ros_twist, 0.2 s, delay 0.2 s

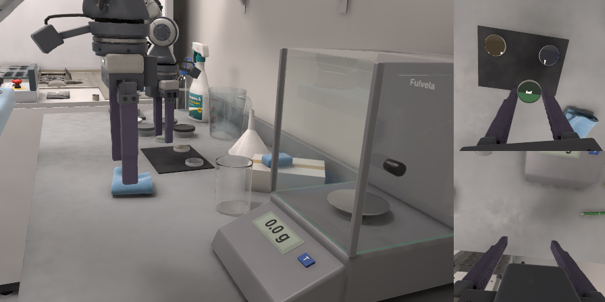R 549 -410 1065, 0 0 -100, 2 -100 0, 80. L 702 37 971, -1 0 -100, 27 -96 0, 42. Camera 483 -924 1243, 36 89 -30, 93 -36 4

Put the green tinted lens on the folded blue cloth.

right_twist: {linear: {x: 0.000, y: 0.000, z: 0.000}, angular: {x: 0.00, y: 0.00, z: 0.00}}
right_gripper: {position: 0.080}
left_twist: {linear: {x: -0.084, y: -0.126, z: 0.005}, angular: {x: 0.03, y: -0.01, z: -0.02}}
left_gripper: {position: 0.034}
